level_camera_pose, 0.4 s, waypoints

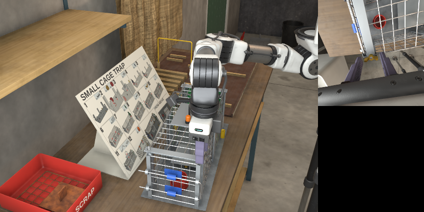R 97 552 696, 0 100 0, 30 0 95, 43. Base. Camera 732, -1 51 86, 100 2 0
R524638424500600500530500595043 B500500500

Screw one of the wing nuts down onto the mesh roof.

R524638424500600500530500595000
